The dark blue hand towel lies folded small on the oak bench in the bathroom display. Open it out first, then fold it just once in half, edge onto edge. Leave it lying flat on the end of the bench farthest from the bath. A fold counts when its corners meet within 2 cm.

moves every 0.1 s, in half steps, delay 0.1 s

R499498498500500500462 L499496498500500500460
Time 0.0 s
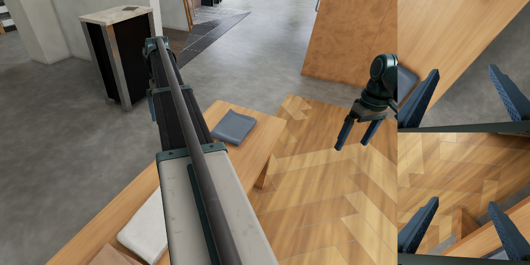C539 R613622382501600501403501477080e608559356 L468622422500600500403500477080e474559397

R495496505502500499500 L495496497502498501460
R486496518504500501500 L484496496505496503460
R477496537507500502500 L471496493510494508500
R466496552509500504500 L461494492515490511500
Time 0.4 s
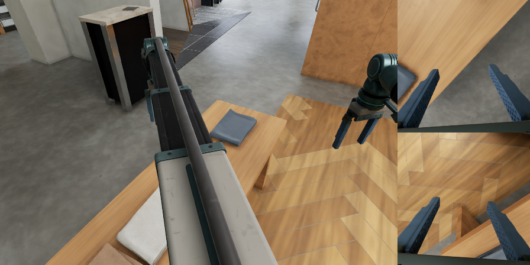C539 R611622385500600502403501477069e607559357 L466622421498600502403499475075e474559396

R453496572513500503500 L447492489520486513460
R442494587518500504500 L435488488523482517465
R437492597520502505500 L428484484525480518500
R433490600520502505500 L426478484528480520500
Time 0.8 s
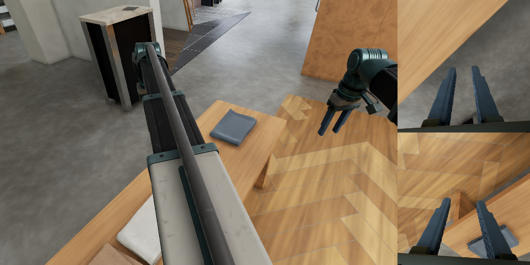C539 R601622401498599513403501477042e601559366 L454621419487598516407493464018e470559386

R433488600520500505500 L426474484526480520500
R436486602520500505500 L426472486526480520500
R436486602520500505500 L426468486526480520500
R435484600520500505500 L426464484528480520500
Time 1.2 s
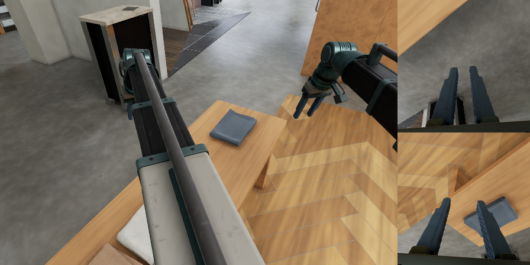C539 R587620423495596526402501478042e592559379 L439616416470590531414489450018e466559374

R435482598522500505500 L426460484528480520500
R435480598522502505500 L426456484526480520500
R435480600520502505500 L426454486526480520500
R437478599520500505500 L426452486526480520500
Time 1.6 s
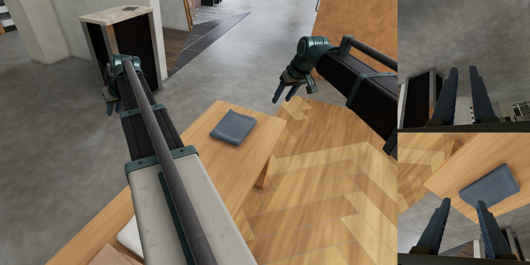C539 R573617444492592539402501479042e581559392 L423609414454578541424489436018e462559365

R435476600520500505500 L426448484528480520500
R435474600520500505500 L428444484528480520500
R438474595520500505500 L430444485526480520500
R441474592520500505500 L432446487523482519500
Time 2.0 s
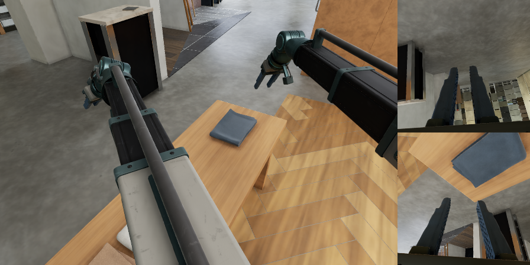C539 R560613465489585552402500479042e571559406 L408599410438562547436493424018e458559358

R447476580518500504500 L441450487521484517500
R454478570513500503500 L447456487518486514500
R466482552511500503500 L461464492515488511500
R475484538509500502500 L471470493513492509500
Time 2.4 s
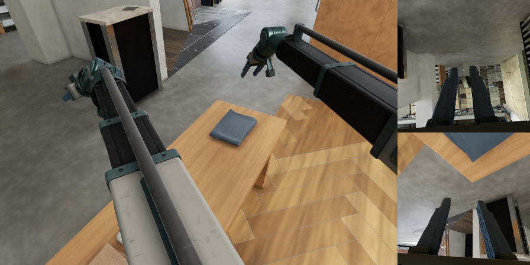C539 R550609480488579559402500479042e562559417 L397591408428550548444497417018e454559356

R485488522507500502500 L484480494508494506500
L493488496
hold
hold
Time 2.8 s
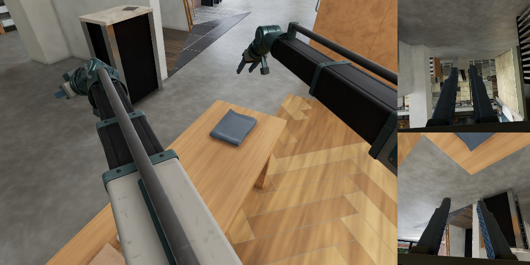C539 R546608486486577563402500479042e559559421 L392587408423544547448500415018e452559356

hold
hold
hold
L501496498
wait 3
R500498500 L499498498
R500506500e498510501 L499506498e500510500
R499518498e498522501 L499516498e500522500
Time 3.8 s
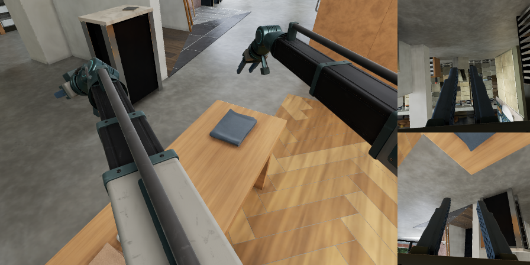C539 R547608486486577563402500479042e560559421 L393587408423544547448500415018e452559355

R501528498e498532501 L502528499e500532500
R501538498e499540502 L502538499e500540500
R502546499e499544504 L502546499e499544502
R500554500e496546509 L499554498e497546503
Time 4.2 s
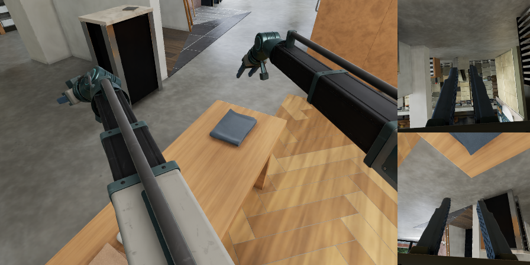C539 R547614485486577563402500479042e560566421 L393593408423544547448500415018e452566355

R500556500e496546509 L499556498e495546503
R499550498e497546505 L499550498e498546501
R501550498e499546502 L501548498e498546501
R501550498e499546502 L501546498e500546500
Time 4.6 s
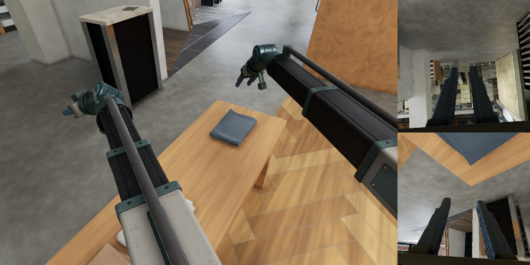C539 R546625486487578561402500479042e559576422 L392604408424545547448500415018e452576356

R502550499e499546502 L502546499e500546500
R502548499e499546502 L500546500e499546502
R500548500e499546502 L500546500e498546501
R499550498e497546503 L499550498e498546501
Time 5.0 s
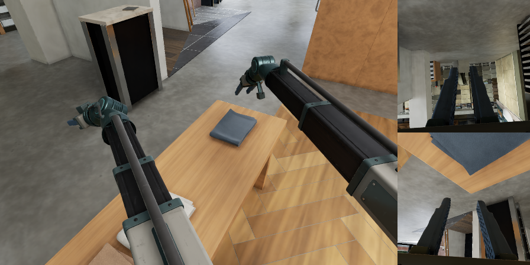C539 R547635486487578561402500479042e559586422 L393614408424545547448500415018e452586356

R499550498e497546503 L501548498e500546500
R501548498e499546502 L501546498e500546500
R502548499e499546502 L502546499e500546500
R502550499e499546502 L500546500e498546501
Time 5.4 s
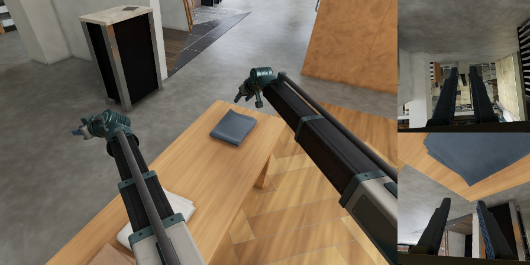C539 R547645485487578561402500479042e559596422 L393624408424545547448500415018e452596356

R500550500e497546505 L500548500e498546501
R499550498e499546502 L499548498e498546501
R499548498e498546501 L501546498e500546500
R500546500e498546501 L501544498e500546500
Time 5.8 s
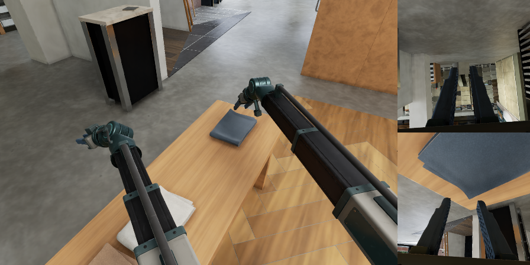C539 R547655485487578561402500479042e559606422 L393634408424545547448500415018e452606356

R500540500e499546496 L502538499e502546499
R502530499e501540496 L500528500e502540499
R501516498e499524496 L500516500e500524500
hold
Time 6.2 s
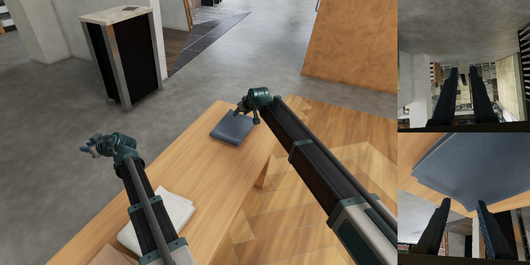C539 R547664485487577563402500479042e560615421 L393643408423544547448500415018e452615356

hold
hold
hold
R500498500
L501498498
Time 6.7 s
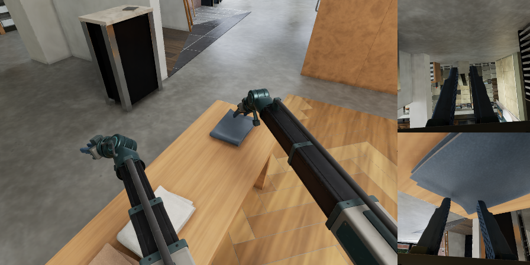C539 R547664485486576563402500479042e560616421 L393644408423544547448500415018e452616356

R500500500 L501500498
R502502499 L499500498
R502502499 L500502500
R501502498 L500502500
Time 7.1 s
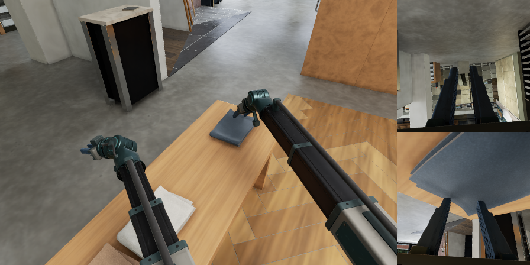C539 R547665486486577563402500479042e560617421 L393645407423544547448500415018e452617355

R499502498 L502502499
R500504500 L500502500
R500504500 L499504498
R500506500 L499506498
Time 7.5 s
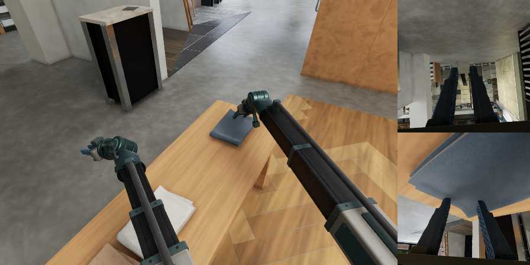C539 R547667486486577563402500479042e560618421 L393646408423544547448500415018e452618356

R499506498 L501506498
R499506498 L502506499
R502506499 L500506500
R502506499 L500506500
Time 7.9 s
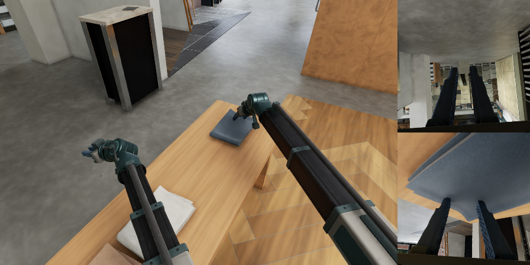C539 R546669485486577563402500479042e560620421 L393648407423544547448500415018e452620355

R502506499 L499506498
R499506498 L501506498
R500508500 L502506499
R500508500 L500506500
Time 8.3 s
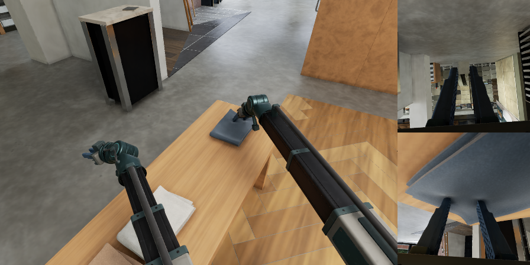C539 R547671485486577563402500479042e560622421 L393650407423544547448500415018e452622355

R500508500 L500506500
R500496500 L500496500
hold
hold
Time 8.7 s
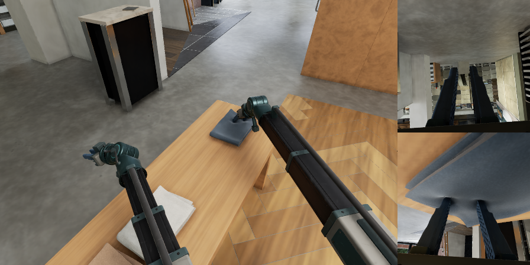C539 R547672485486576563402500479042e560624421 L393651408423544547448500415018e452624356

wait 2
R500498500500500500490
hold
R498498501500500500490
R500498500
R502498499500500500490
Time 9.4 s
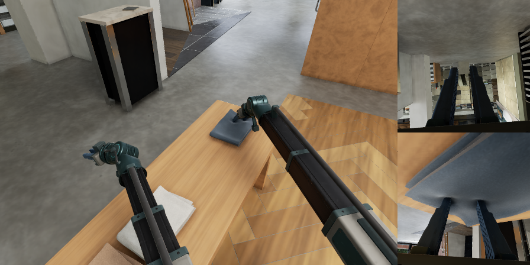C539 R546672486486576563402500479035e559623421 L393651408423544547448500415018e452623356

R502498499500500500490
R500498500500500500490
R500498500500500500490
hold
hold
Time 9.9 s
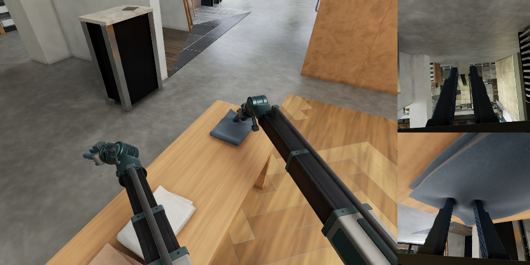C539 R546672486486576563402500479031e559623421 L393651408423544547448500415018e452623356

R500498500500500500490
R500498500500500500490
R501498498500500500493
R501498498500500500493
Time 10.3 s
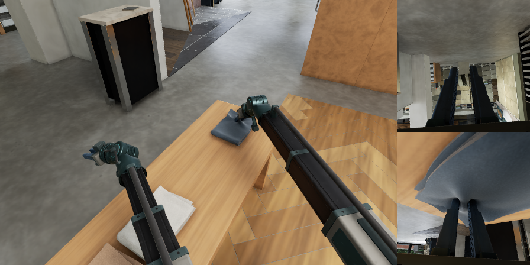C539 R546672486487577563402500479014e559623421 L393651408423544547448500415018e452623356

R502498499500500500493
hold
hold
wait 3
R500492500 L501492498
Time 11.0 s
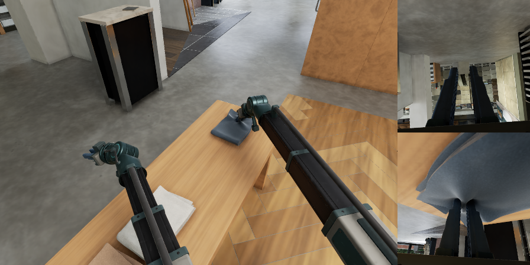C539 R547672486487577563402500479009e560623421 L393651408423544547448500415018e452623356

R500480500e500482500 L501478498e500482500
R502462499e500466500 L500462500e500466500
R501450498e502456499 L500450500e501456502
R501452498e500456500 L499452498e500456500
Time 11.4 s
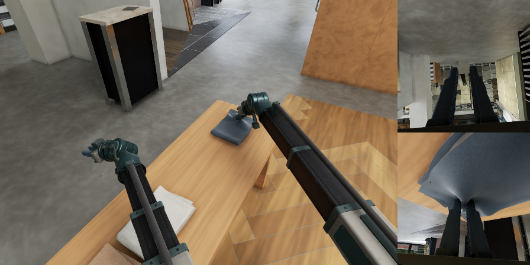C539 R547668486487577563402500479008e560620421 L393648408423544547448500415018e452620356

R500464500e501468502 L501464498e500468500
R500482500
hold
hold
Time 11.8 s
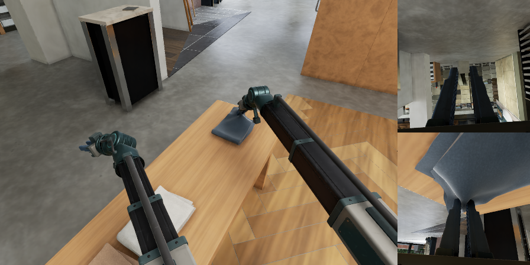C539 R547662486487577563402500479008e560613421 L393641408423544547448500415018e452613355

hold
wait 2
R499488496505500503500
R496480491511500503500
R492468484518500504500
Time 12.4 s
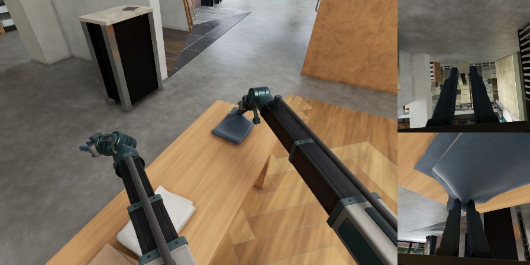C539 R546661485486575565402500479008e560613420 L393641408423544547448500415018e452613355

R489462482522500505500
R491464482520500505500
R492470486516500504500
R496482493509500502500
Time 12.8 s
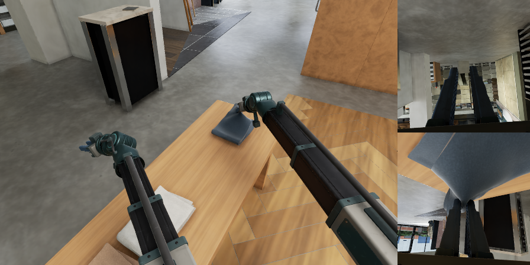C539 R545655482484566573402500479008e560613411 L393641408423544547448500415018e452613355

hold
R500494500
hold
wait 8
R503504503496500499500
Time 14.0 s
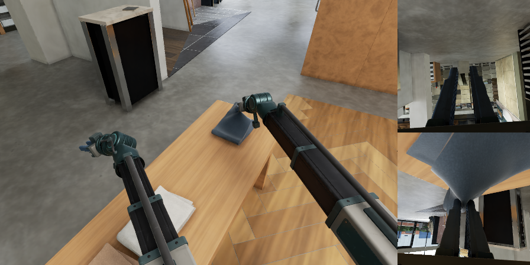C539 R544653481484563576402500479008e559613409 L393641408423544547448500415018e452613355

R506514509489500497500
R510526514482500496500
R510530516478500495500
R510526516481500497500
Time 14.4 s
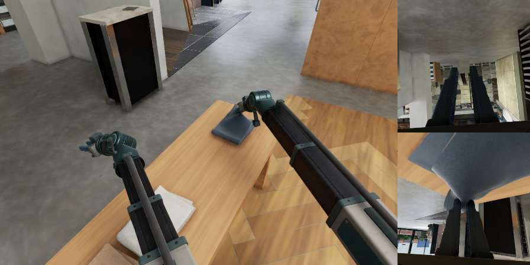C539 R545658483485570570402500479008e559613413 L393641408423544547448500415018e452613355

R507518511485500498500
R505508505491500498500
hold
hold
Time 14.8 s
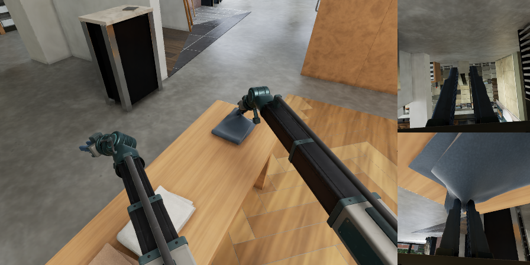C539 R546662486486576563402499479008e560613421 L393641408423544547448500415018e452613355

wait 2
R499496498
R499506498e498510501 L500506500e500510500
R500522500e498528501 L500522500e500528500
R500538500e501540502 L500536500e500540500
R500540500e500544500 L499540498e500544500
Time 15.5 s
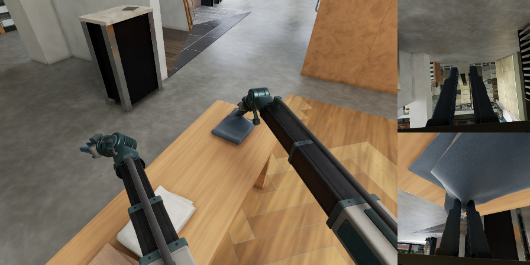C539 R546663485486577563402500479008e560616421 L393643408423544547448500415018e452616356

R500530500e500534500 L501530498e500534500
Re500518500 L501512498e500518500
hold
L500496500
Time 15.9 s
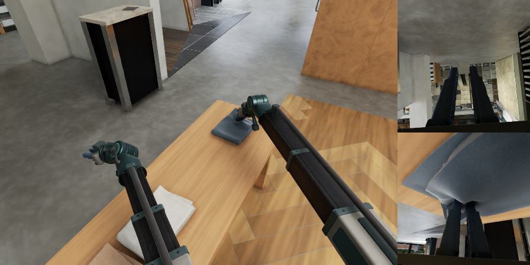C539 R546671486486576563402500479008e560623421 L393650407423544547448500415018e452623355

R500498500
hold
R499498498500500500511
hold
R498498499500500500522
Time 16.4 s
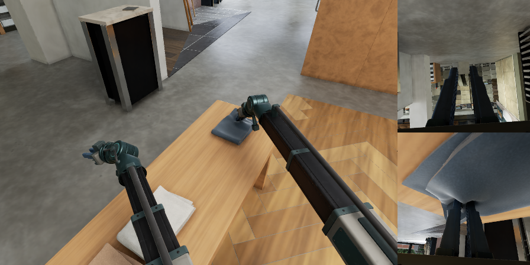C539 R546670485486576563402500479008e560622421 L393650408423544547448500415018e452622356

R497500497
R499500496500500500534
R497498497
R497498497
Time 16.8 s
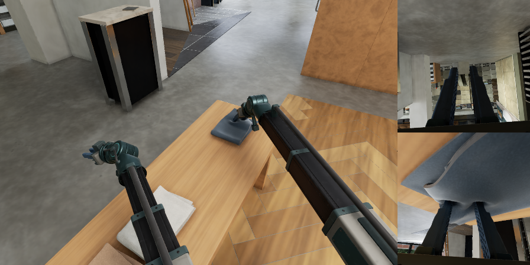C539 R546671485487576563402500479041e559622421 L393650408423544547448500415018e452622356

R497498497
R499498496
R497498495
hold
hold
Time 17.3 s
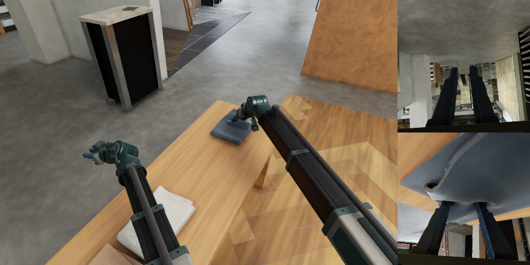C539 R546670485487576563402500479042e559622420 L393650408423544547448500415018e452622356

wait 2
R498494499 L500492500
R498482499e498484501 L500480500e500484500
R498470499e498472501 L500468500e500472500
R499466498e501470502 L501464498e500470500
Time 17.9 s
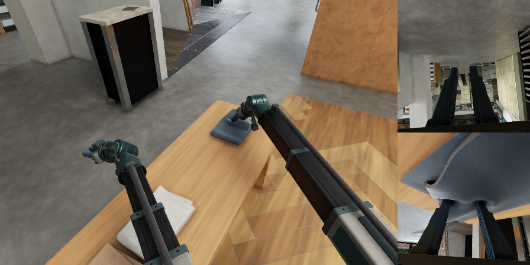C539 R545669485486576563402500479042e559621420 L393648408423544547448500415018e452621356

R499476498e501480502 L501476498e500480500
hold
L500496500
hold
hold
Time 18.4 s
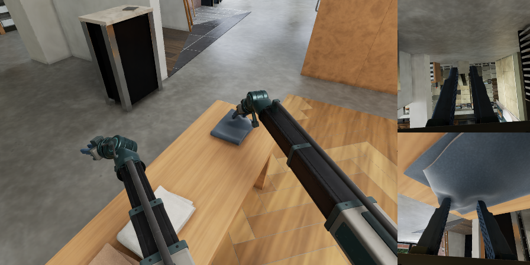C539 R545665484486576563402500479042e559617420 L393645408423544547448500415018e452617355

R499494502500506500520
R496492507502512499500
R491490513504520499500
R488488516504528501500
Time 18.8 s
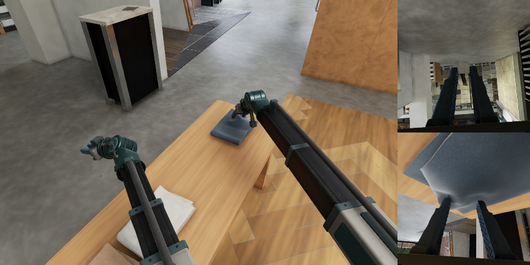C539 R545665486490576565401500485042e557617420 L393645408423544547448500415018e452617355

R483486521506538500500
R482488525506546500500
R480494526502548501500
R482500525497544505500
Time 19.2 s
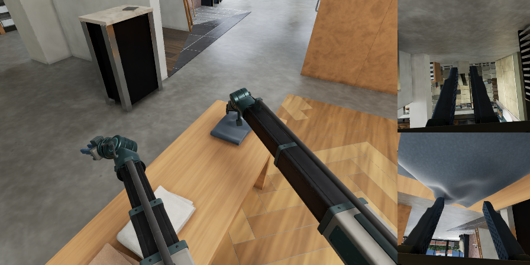C539 R541663490508573568401499513062e545617422 L393645408423544547448500415018e452617356

R485504521496538507500
R488502516496532507500
R490500511497524505500
R494500508499516502500
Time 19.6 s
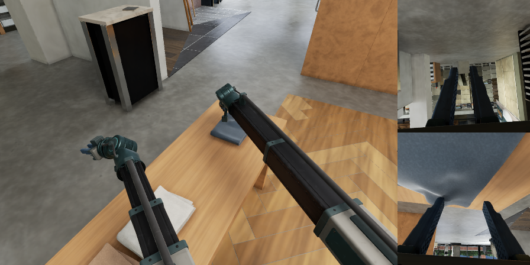C539 R538665494521576562407496536062e533617431 L393645408423544547448500415018e452617356

hold
hold
R500496500
hold
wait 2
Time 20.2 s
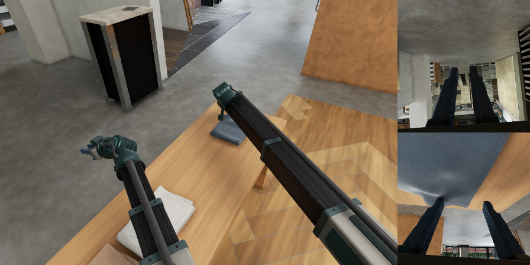C539 R537665495524576560410495543062e530617434 L393645408423544547448500415018e452617355

R499498498 L502498499
R499500498 L502500499
R500502500 L500502500
R502502499 L499502498
R502504499 L499504498
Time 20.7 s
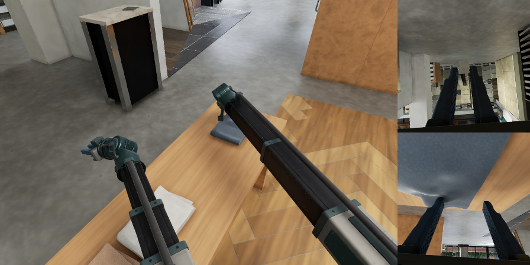C539 R537666495524576560410495543062e530618434 L393646408423544547448500415018e452618356

R502504499 L501504498
R500506500 L502504499
R500506500 L502504499
R499506498 L500506500
